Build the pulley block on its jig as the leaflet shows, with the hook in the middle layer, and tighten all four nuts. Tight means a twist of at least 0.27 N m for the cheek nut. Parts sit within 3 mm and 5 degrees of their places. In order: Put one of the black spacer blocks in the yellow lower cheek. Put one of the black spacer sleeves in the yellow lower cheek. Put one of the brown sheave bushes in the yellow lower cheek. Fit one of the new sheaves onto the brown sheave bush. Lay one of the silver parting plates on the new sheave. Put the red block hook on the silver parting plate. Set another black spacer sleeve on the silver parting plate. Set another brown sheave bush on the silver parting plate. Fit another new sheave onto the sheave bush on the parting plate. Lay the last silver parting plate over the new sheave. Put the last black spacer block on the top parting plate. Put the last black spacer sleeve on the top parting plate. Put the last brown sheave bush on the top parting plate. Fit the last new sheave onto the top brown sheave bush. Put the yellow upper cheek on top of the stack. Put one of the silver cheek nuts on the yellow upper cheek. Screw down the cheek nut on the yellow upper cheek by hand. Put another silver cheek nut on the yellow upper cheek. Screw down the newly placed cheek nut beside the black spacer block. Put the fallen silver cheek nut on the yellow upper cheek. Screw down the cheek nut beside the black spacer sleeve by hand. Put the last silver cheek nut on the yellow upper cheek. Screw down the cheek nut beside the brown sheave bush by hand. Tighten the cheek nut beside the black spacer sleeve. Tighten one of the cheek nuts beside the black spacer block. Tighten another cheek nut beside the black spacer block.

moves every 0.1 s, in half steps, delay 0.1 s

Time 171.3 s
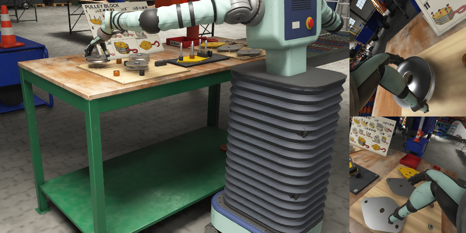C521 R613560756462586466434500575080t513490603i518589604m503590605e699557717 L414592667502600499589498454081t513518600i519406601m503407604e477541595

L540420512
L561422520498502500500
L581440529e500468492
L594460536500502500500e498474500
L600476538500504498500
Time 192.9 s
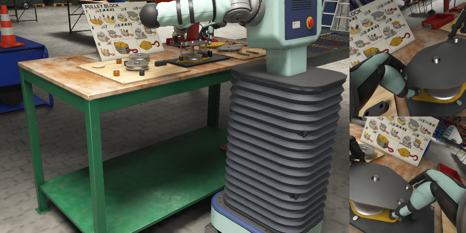C521 R537580717467591477437497578047t512499605i511580606m505538553e631572733 L510584695531591526563501422025t512488604i512439605m505463559e477538598

L504494501
hold
hold
hold
R503496497503500505500 L509496498503500505500
R505498495504500507500 L509496498506500508500
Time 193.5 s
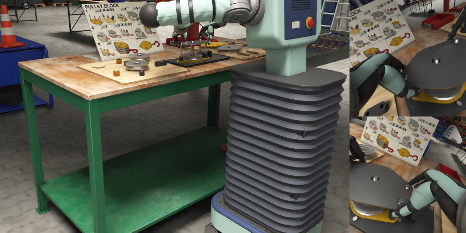C521 R537580718467591477437497578047t511499605i511580606m505538553e630572733 L510583695531591526563501422025t512488604i512439605m505463560e477538598

R505498495503500505500 L509498498
L509498498
R503498497 L509498498500500502500
R503498495t503519501
R505496497 L509498498
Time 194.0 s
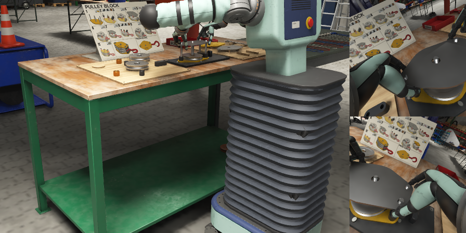C521 R537580717464591479438493578047t511499605i511580606m505538553e632573732 L510584695527592529563505423025t512488604i512439605m505463560e477539598

L508498500
R504496499 L508498502
hold
R500496498 L506498501
L506498499
hold
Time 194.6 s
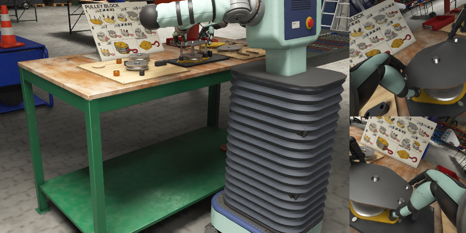C521 R537580717464591479438494578047t511499605i511580606m505538553e632573732 L510584695527592529563505423025t512488604i512439605m505463560e477539598

R501496496 L505498497
R503496497 L507498497
L508498500
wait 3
R502498499501500502500 L508498500500500502500
R502500500501500504500 L508498502501500504500
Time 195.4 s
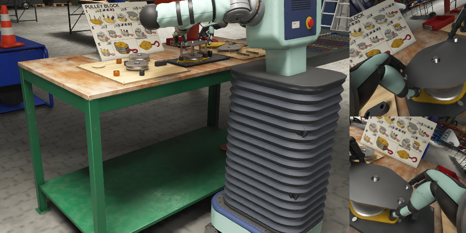C521 R537580717464591479438494578047t511499605i511580606m505538553e632573732 L510584695527592529563506423025t513488604i512439605m505463560e477539598

R504504501501500504500 L508502502
R504508499 L508506502
R502508499 L508510502
R502508499 L508510500
R504508499 L508508500
